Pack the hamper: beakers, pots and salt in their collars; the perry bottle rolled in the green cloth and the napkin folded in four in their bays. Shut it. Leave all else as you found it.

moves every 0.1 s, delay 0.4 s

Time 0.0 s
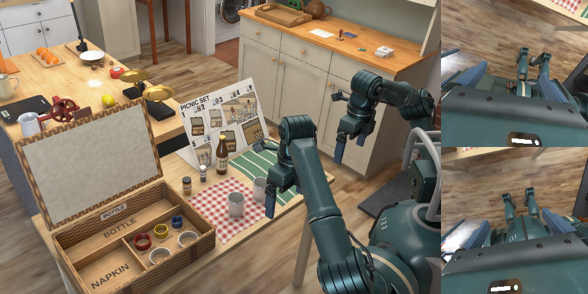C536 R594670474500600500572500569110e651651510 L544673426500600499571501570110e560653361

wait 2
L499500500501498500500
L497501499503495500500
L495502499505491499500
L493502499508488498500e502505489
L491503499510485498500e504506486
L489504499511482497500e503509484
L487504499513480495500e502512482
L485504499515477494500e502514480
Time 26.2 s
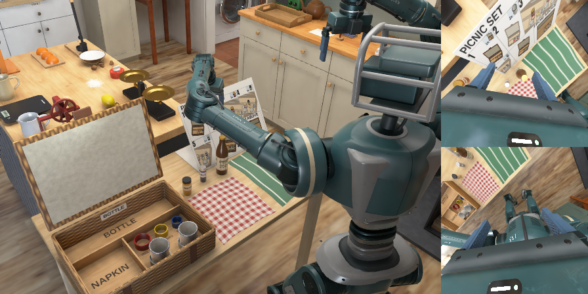C536 R592620524500600500598500518110e659600522 L498699593512594532594500467079e489645500

B506503488
hold
hold
hold
hold
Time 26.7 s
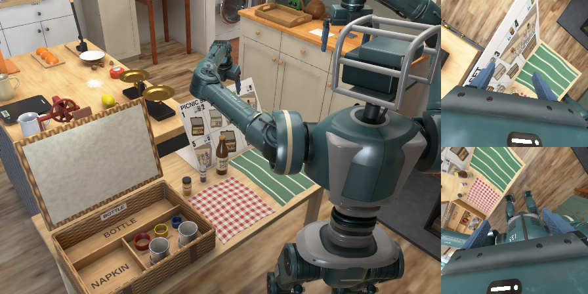C536 R596620537500600500600500502110e662600524 L515699620517594530588500452079e491645530

hold
L487506485497505502497
L474512469493511505500
L464515460491514506500
L459518455490516508500
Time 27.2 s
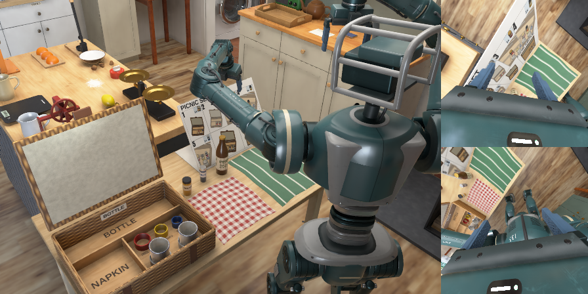C536 R597620537500600500600500501110e662600524 L516699621517594530588500452079e491645531

L456521455489517509500e482505476
L454523457489517510500e486503481
L452527462490518511500
L450530467491518512500
L449532473492517512500
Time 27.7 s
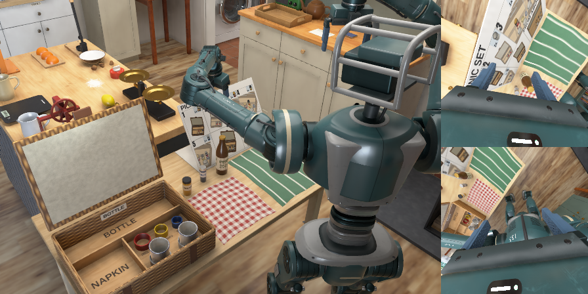C536 R597620537500600500600500501110e662600524 L501705604512598515576500435076e483648522

L448534478493517512500
L447535481494517513500
L446535483495517514500
L447535484496517514500
L448535484497517513500e495518492
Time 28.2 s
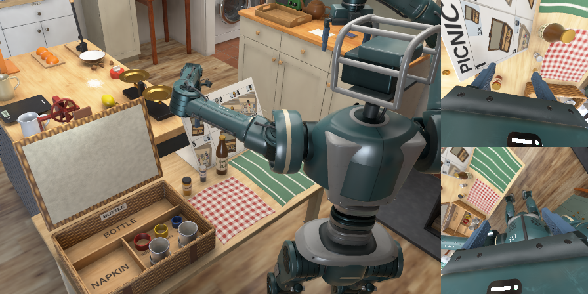C536 R597620537500600500600500501110e662600525 L471722583491600495546500411076e476654512

L452531486498515512500
L460525489499513511500
L477514494500508507500
L493504498
hold
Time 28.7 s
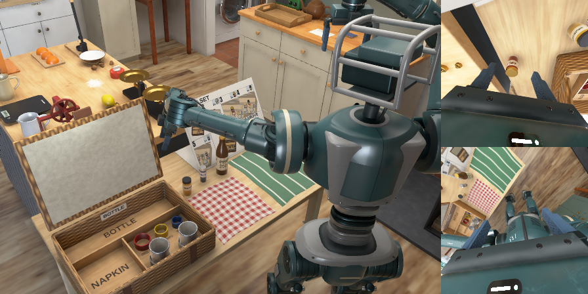C536 R597620537500600500600500501110e662600524 L444740575468594493518499402076e474661510

L501500501
hold
hold
L492515499
L483531498
